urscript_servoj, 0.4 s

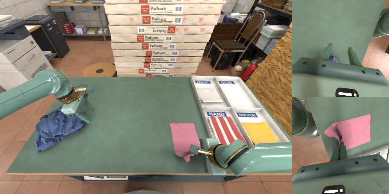R joints 68 65 -115 142 45 -76 25, 277 -218 915, 31 14 -94, 95 0 31, 2. L joints 55 58 -60 108 111 -98 -16, 425 258 992, 0 -26 -97, -100 0 0, 50. Torso joints 419. Base. Head 0 48. Camera 120 0 1454, 67 0 -74, 0 -100 0
servoj([1.1912, 1.1309, -2.0037, 2.4743, 0.7865, -1.3191, 0.4276]) # right
rq_move(250) # right
servoj([0.9551, 1.0087, -1.0406, 1.8792, 1.9341, -1.7140, -0.2877]) # left
rq_move(138) # left
set_torso([0.419])
set_base([0.000, 0.000, 0.0000])
set_head([0.0011, 0.8364])

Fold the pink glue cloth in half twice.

servoj([1.3883, 1.0426, -1.9528, 2.2686, 1.3347, -1.2427, 0.1378]) # right
rq_move(251) # right
set_head([0.0000, 0.8363])
